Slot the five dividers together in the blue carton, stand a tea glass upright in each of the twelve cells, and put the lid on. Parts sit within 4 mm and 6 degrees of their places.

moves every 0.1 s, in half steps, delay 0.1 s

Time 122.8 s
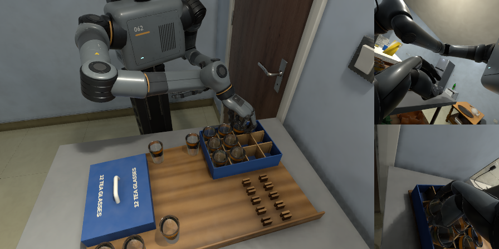C542 R544634391500600500584500446042t516518624i526576625m506577624r487542557e439570372 L481620436402515487496546588015t517469623i525437624m506437624r486437621e496624545

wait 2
Rt501508499i500496499m500496499
Rt500499500i500499500m500499500
Ri500501500m500501500
Rt500499500i500502500m500502500
Rt500499500i500502500m500503500
Rt500497500i500503500m500503500
R500500500t500491500i501508500m500508500r500499504
Rt500492500m500506500r500498506
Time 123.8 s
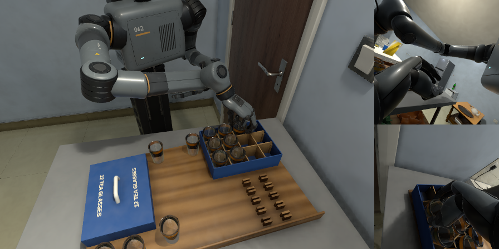C542 R544634391500600500584500446050t516514624i527579625m506581624r487542557e439570372 L481620435402515487496546589015t517469623i525437624m506437624r486437621e496624545

Rt501495500r500498506
Rr500499505
R500486500r500500504
R498460498
R483452477
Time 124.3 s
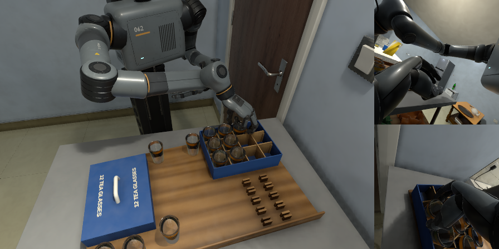C542 R544633391500600500584500446062t517507624i527586624m506586624r487540565e439570372 L481620435402515487496546589015t517469623i525437624m506437624r486437621e496624545

R462466445r500500501e448474484
R445484423e428478483
R441494414e425482486 Le500504500
R441500414e427486490
R441500414e430486495 Le500502500
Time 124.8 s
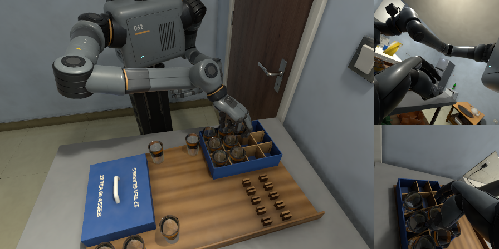C542 R533626376500600500584499446062t517507624i527586624m506586624r487540567e425564368 L481620435402515487496546588015t517469623i525437624m506437624r486437621e496624545

R442498416e436484498
R440502416e439486502
R441500414e444484505
R441500414e450482506
R441500414
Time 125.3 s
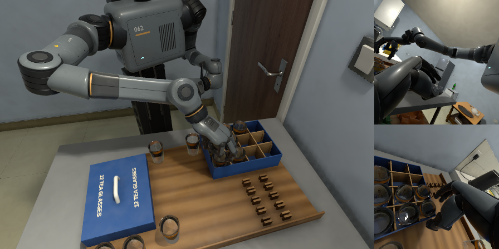C542 R515626350500600500584500446062t517507624i527586624m506586624r487540567e404559368 L481620435402515487496546589015t517469623i525437624m506437624r486437621e496624545

R441500414
R441502414
R443498414
R443500414
R441500414
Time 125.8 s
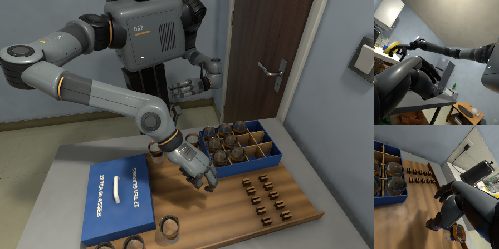C542 R498626326500600500584500446062t517507624i527586624m506586624r487540567e395556370 L481620435402515487496546589015t517469623i525437624m506437624r486437621e496624545

R440502416
R442504416e498496502
R452512432
R469518455
R484518475
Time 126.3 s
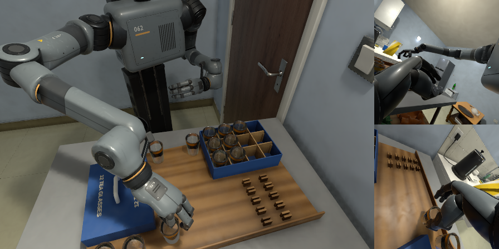C542 R483628305500600500584500446062t517507624i527586624m506586624r487540567e395557371 L481620435402515487496546589015t517469623i525437624m506437624r486437621e496624545

R493510491
hold
hold
hold
hold
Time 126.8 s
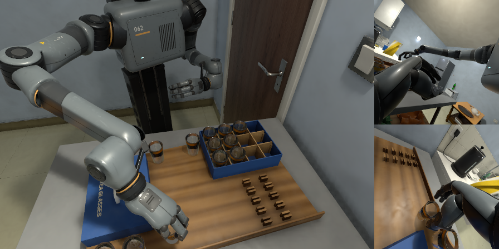C542 R482630303500600500584500446062t517507624i527586624m506586624r487540567e395558370 L481620435402515487496546589015t517469623i525437624m506437624r486437621e496624545

R504516499t500506500i499494500m500495500
R506530499t500511500i499488500m500489500
R504528499t500512500i499488500m500488500
R500516498t500502500i500499500m500499500
Rt500506499i500499499m500499499r500500498
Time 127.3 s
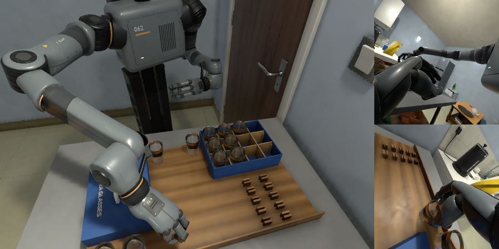C542 R483635302500600500584500446044t517515624i526576625m506576625r487540567e397560370 L481620435402515487496546589015t517469623i525437624m506437624r486437621e496624545

R500500502t501513498i500496499m500497499r500500497
R500480500t501514498i499493500m500494499
R500454500t501514498i499491500m500492499r500500497
R500422500i499490499m500491498r500500497
R503402507t501515497m500491498r500500497e489458506
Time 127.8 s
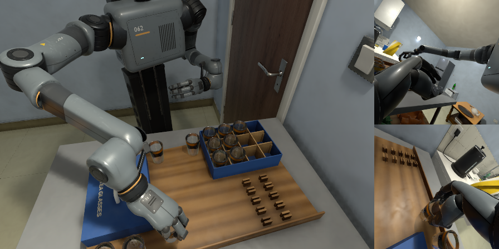C542 R483626302500600500584500446042t517518623i526576625m506577624r487540562e395557370 L481620435402515487496546589015t517469623i525437624m506437624r486437621e496624545

R524410528r500500497e495458505
R544434552r500500497e502472502
R560466568e508484499
R569488578r500501498e517490497
R572496582e521494495
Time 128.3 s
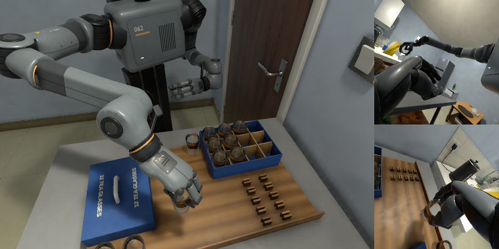C542 R493611314500600500584500446042t517517623i526575625m506576624r487540559e395550371 L481620435402515487496546588015t517469623i525437624m506437624r486437621e496624545

R572498584e530500493
R572498584r500501499e536502491
R570498584e542504490
R572496582e548502491
R572498582e554506492
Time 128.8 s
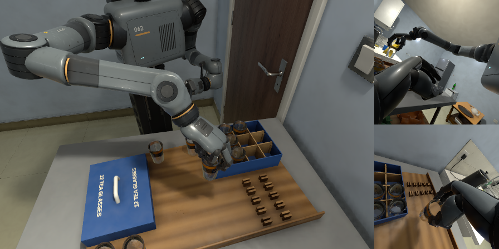C542 R514610337500600500584500445042t517517623i526575625m506576624r487542557e404550369 L481620435402515487496546589015t517469623i525437624m506437624r486437621e496624545

R570498584e556506495
R570496582e561502498
R570498582e567502500
R572498582e572508503
R572500582e574508508
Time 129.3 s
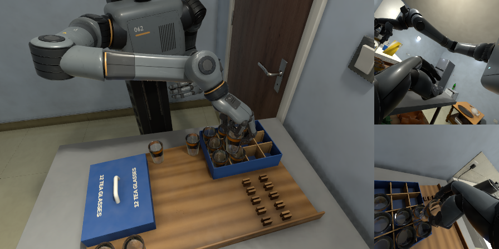C542 R536610362500600500584500446042t517517623i526575625m506576624r487542557e424551368 L481620435402515487496546589015t517469623i525437624m506437624r486437621e496624545

R567506577e575504514
R548516558
R529522535
R512516514
hold
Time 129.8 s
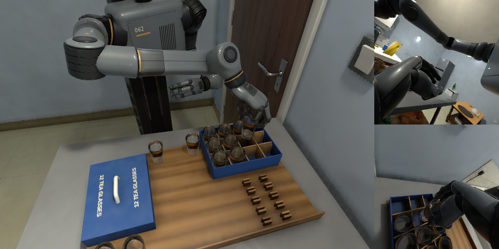C542 R548614376500600500584500446042t517518623i526575625m506576624r487542557e437553371 L481620436402515487496546588015t517469623i525437624m506437624r486437621e496625545

R498500500
hold
hold
hold
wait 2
R498526502500500498500
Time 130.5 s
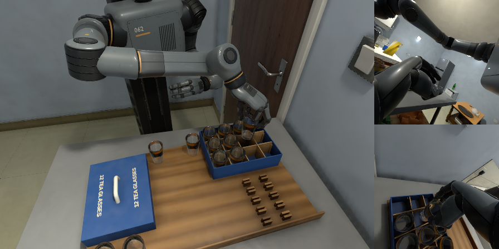C542 R547614375500600500584500446042t517518623i526575625m506576624r487542557e437554371 L481620435402515487496546589015t517469623i525437624m506437624r486437621e496625545

R499556506
R499576504500500498500
R500580500e508542501
R500566500e508532503
R500538502
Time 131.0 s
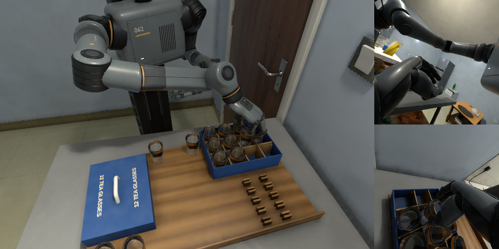C542 R547631376501600500584499446042t517518623i526575625m506576624r487542557e439564371 L481620435402515487496546589015t517469623i525437624m506437624r486437621e496625545

R500516502
hold
hold
hold
hold
Rt500508499i500496499m500496499
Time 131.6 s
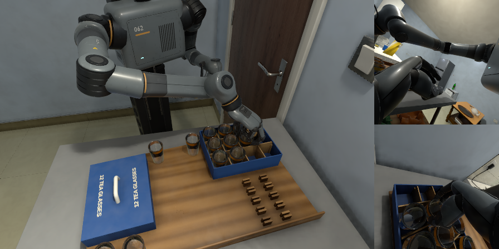C542 R547634376502600500584499446044t517516623i526576625m506577624r487542557e439565371 L481620435402515487496546588015t517469623i525437624m506437624r486437621e496624545

Rt500501500i500500501m500499500
Rt500499500i500501500m500501500
Rt500499500i500502500m500502500
Rt500498500i500502500m500502500
Rt500498500i500503500m500503500
Rt500492500i501508500m500508500r500499504
Rm500507500r500499505
Rt500495500r500499505
Rr500499506
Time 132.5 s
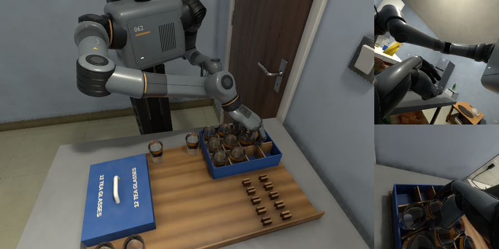C542 R547634376502600500584499446061t517508623i527585625m506586624r487541561e439565371 L481620435402515487496546588015t517469623i525437624m506437624r486437621e496624545

hold
hold
R498486500
R498462500r500500501
R476454500500510500500
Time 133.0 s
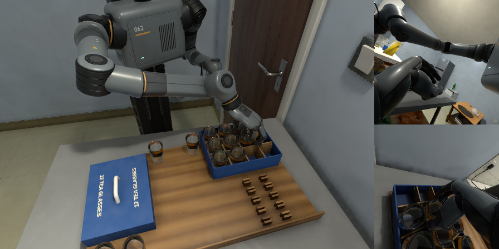C542 R547631376502600500584499446062t517507623i527585625m506586624r487540566e438563371 L481620435402515487496546589015t517469623i525437624m506437624r486437621e496624545

R437466502500526500500
R409484502502536500500e438484484
R399494498502538502500e437484488
R397500498502540502500
R399504500502542502500
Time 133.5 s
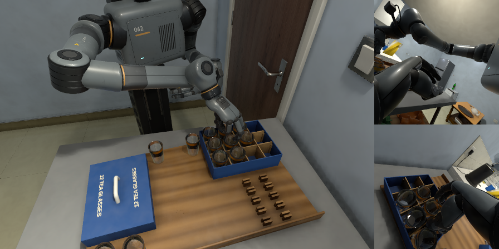C542 R524626376502600500563499422062t517507623i527585625m506586624r487540567e422560367 L481620435402515487496546589015t517469623i525437624m506437624r486437621e496624545

R398506502499540504500
R401506501499538504500e443496499
R417514501502532502500e453500503
R443522501502522502500e472506500
R470522499500512502500
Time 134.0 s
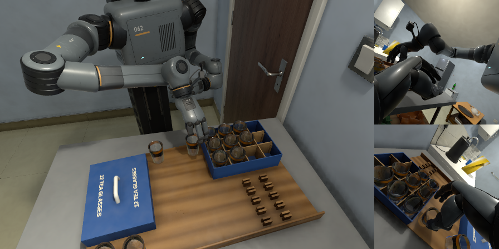C542 R501629377501600500536500407062t517507623i527585625m506586624r487540567e408561368 L481620435402515487496546588015t517469623i525437624m506437624r486437621e496624545

R492510499500506502500
hold
R500500500
hold
hold
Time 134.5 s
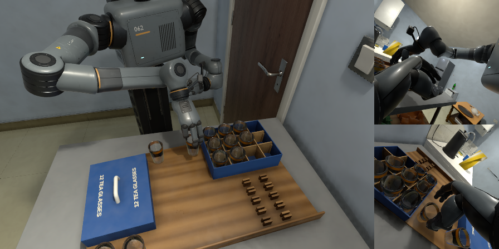C542 R500630377500600500533500406062t517507623i527585625m506586624r487540567e408561368 L481620435402515487496546588015t517469623i525437624m506437624r486437621e496624545

hold
hold
R499516504t500507500i500495500m500494500
R497532504t500512500i499490500m500489500
R498528502t500512500i499489500m500488500
R500514500t500503500i500499500m500499500
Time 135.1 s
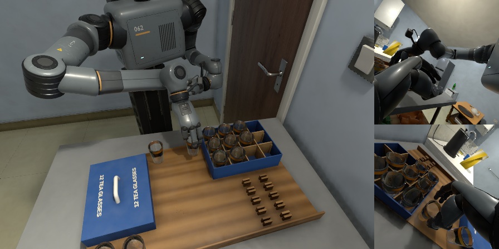C542 R499634377500600500533500406047t516515623i526579625m506578624r487540567e408564368 L481620435402515487496546588015t517469623i525437624m506437624r486437621e496624545

R500508500t501506499i500499499m500499499r500501498
R500502500t501513498i500496499m500497499r500500497
R500482500t501514498i500494499m500494499r500500497
R500460500t501515498i499491499m500491498r500500497
R500432500r500500497e492458501
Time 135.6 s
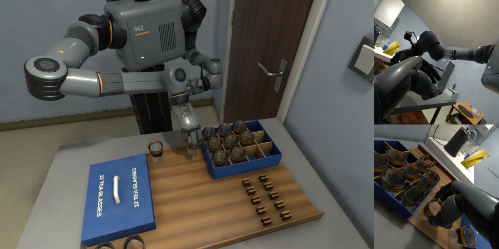C542 R499634377500600500533500406043t517519623i526578624m506578624r487540564e408564368 L481620435402515487496546589015t517469623i525437624m506437624r486437621e496624545

R504410501500498500500r500500497
R523410494500490500500r500500497
R547426487500482502500
R570454477500474502500r500501497
R590480472500468500500e547492497
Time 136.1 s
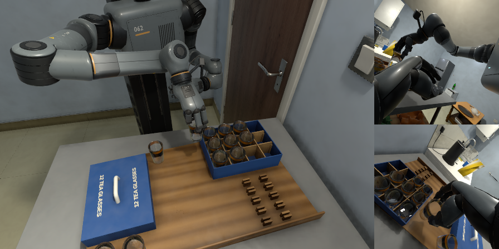C542 R506612375500600500542500409042t517518623i526577624m506577624r487540559e411553368 L481620436402515487496546588015t517469623i525437624m506437624r486437621e496624545

R596492471500466498500e551500498
R595496473498464498500r500501499e555506501
R595496473498464498500e556508503
R596496471500466498500e560508505
R594500470500466498500e563504510
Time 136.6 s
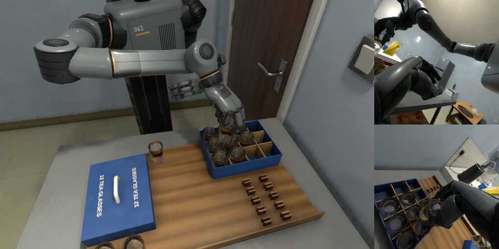C542 R533610367499600500570501428042t517518623i526577624m506577624r487542557e427553368 L481620435402515487496546589015t517469623i525437624m506437624r486437621e496624545

R587508473498468498500
R564516480498476498500
R538520488498486498500
R515518494500494498500
hold
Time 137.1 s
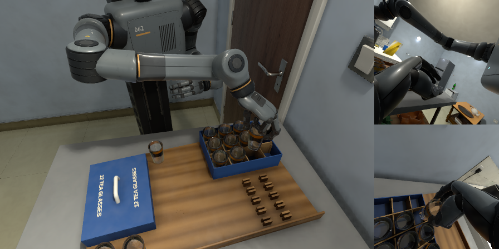C542 R550613361499600500584501445042t517518623i526577624m506577624r487542557e439556371 L481620435402515487495546589015t517469623i525437624m506437624r486437621e496624545

hold
hold
hold
R500528502
R499558504
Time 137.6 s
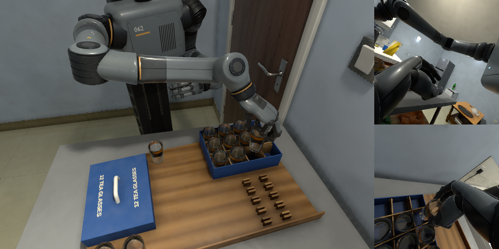C542 R550616361500600500584500445042t517518623i526577624m506577624r487542557e439558371 L481620436402515487496546588015t517469623i525437624m506437624r486437621e496624545

R499578504
R500580500
R500564500e508528503
R498540500
R498516502
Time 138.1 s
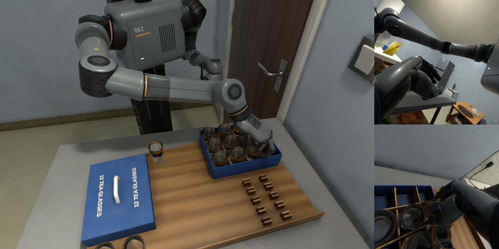C542 R550634362500600500584500445042t517518623i526577624m506577624r487542557e440567371 L481620435402515487496546589015t517469623i525437624m506437624r486437621e496625545

hold
hold
R500500500
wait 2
Rt500512498i500494499m500494499r500501500
Rt500504500i500498500m500498500r500501500
Rt500499500i500501500m500501500r500499500
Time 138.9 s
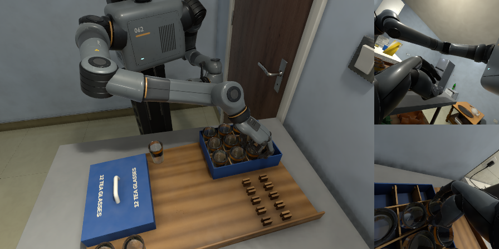C542 R550634362500600500584500445043t516518623i526577624m506577624r486542557e440567371 L481620435402515487496546589015t517469623i525437624m506437624r486437621e496625545

Rt500499500i500501500m500501500r500499500
Rt500498500i500502500m500502500
Rt500498500i500502500m500502500
Rt500494500i501506500m500506500r500500502
Rt501492500i501507500m500507500r500499505
R500500500m500505500r500499505
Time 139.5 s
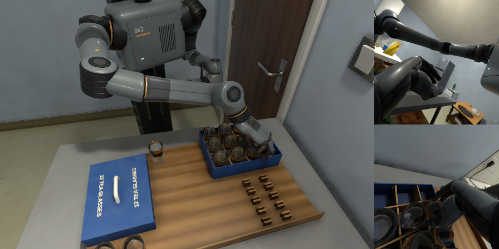C542 R550634362500600500584500445057t516511624i527584625m506584624r487541559e440567371 L481620435402515487496546588015t517469623i525437624m506437624r486437621e496625545

Ri500502500r500499506
Rt500499500r500499505
hold
R500496500r500500502
R498472498
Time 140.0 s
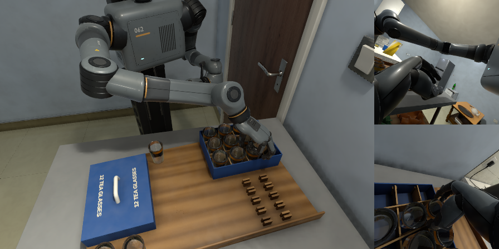C542 R550634362500600500584500445062t517507624i527586625m506586624r487540566e440567371 L481620435402515487496546588015t517469623i525437624m506437624r486437621e496625545

R489450492
R460456469
R432476445e434478481
R416492430500500500500e424480482
R414498430
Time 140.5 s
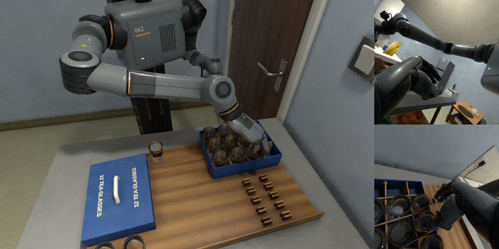C542 R537626351500600500584500445062t517508624i527586625m506586624r487540566e427561368 L481620435402515487496546589015t517469623i525437624m506437624r486437621e496625545

R416500430
R418502432
R418500432e435484502 Le500500502
R416500430e441484505
R414500430e444486507
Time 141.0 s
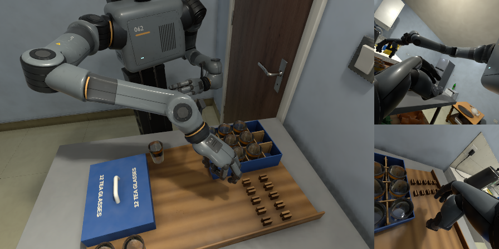C542 R513626332500600500584500446062t517508624i527586625m506586624r487540566e407558368 L481620435402515487496546589015t517469623i525437624m506437624r486437621e496624545

R414502430e448484510
R416500432
R418498430
R416500430
R416500430
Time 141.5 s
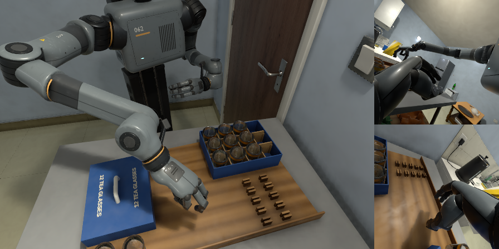C542 R489626313500600500584500445062t517508624i527586625m506586624r487540566e394555371 L481620435402515487496546588015t517469623i525437624m506437624r486437621e496625545

R416500430
R416502432e483498505
R418502432e489500504
R421506435e493508503
R441516452
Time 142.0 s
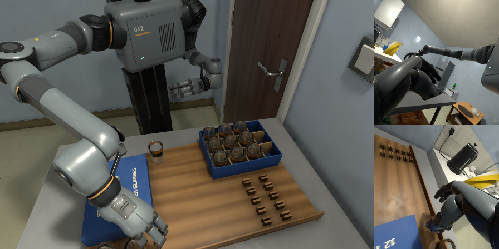C542 R468626296500600500584500445062t517508624i527586625m506586624r487540566e390555372 L481620435402515487496546589015t517469623i525437624m506437624r486437621e496624545

R464522470
R484516485
hold
R502500502
hold
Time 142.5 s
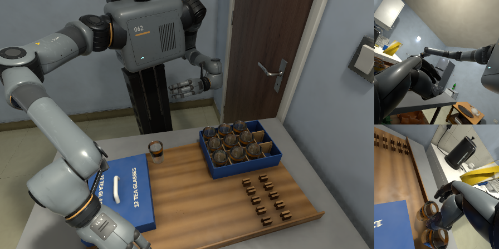C542 R461630290500600500584500446062t517508624i527586625m506586624r487540566e391558372 L481620435402515487496546589015t517469623i525437624m506437624r486437621e496624545

hold
hold
hold
R502514500t500503500i500497500m500497500
R504528501t500508500i499491500m500492500
R504528499t500512500i499488500m500488500
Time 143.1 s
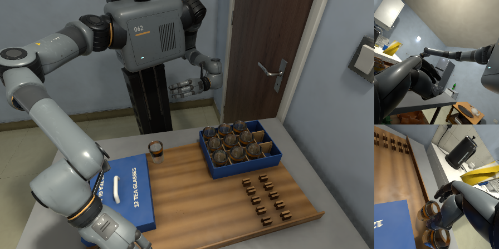C542 R462633291500600500584500445056t517510624i527582625m506583624r487540566e391560372 L481620436402515487496546588015t517469623i525437624m506437624r486437621e496624545

R500516498t500501500i500499500m500499500
R500506500t500505500i500499500m500499500r500500499
R500498502t501511498i500497499m500498499r500500497
R500480500t501517497i499492499m500492498
R500456500i499492499r500500497
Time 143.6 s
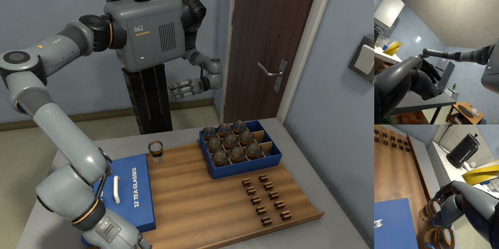C542 R462634290500600500584500445042t517519623i526578624m506577624r487540564e392560372 L481620435402515487496546589015t517469623i525437624m506437624r486437621e496624545

R500426500t501513498i499489499m500492499r500500497
R503406505t501513498r500500497e486458510
R523410524r500500497
R541432547t501515498i499491499r500500497
R557462564
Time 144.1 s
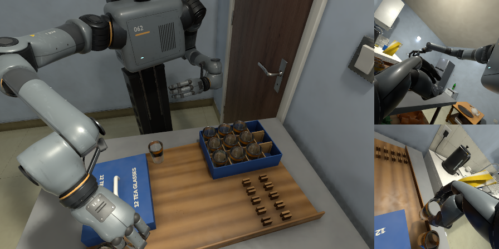C542 R467613295500600500584500445042t517518623i526577625m506575624r487540559e388551374 L481620435402515487496546588015t517469623i525437624m506437624r486437621e496624545

R567486573
R573496578r500501498
R573498578e511490498
R573498578e517490495
R573498578r500502499e519496493
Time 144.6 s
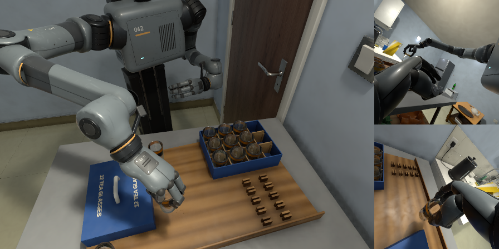C542 R486611316500600500584500445042t516518624i526577625m506575624r487541557e389548374 L481620435402515487496546589015t517469623i525437624m506437624r486437621e496624545

R571500578e526500490
R571500578
R573498578
R573498578
R573498578
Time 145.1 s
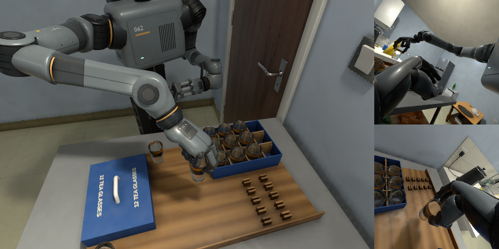C542 R507610338500600500584500445042t516518624i526577625m506575624r486543556e398549370 L481620435402515487496546589015t517469623i525437624m506437624r486437621e496624545

R571498578e556502489
R571498578e558500491
R571498578e566506492
R571498578e570508495
R571496578e573506499
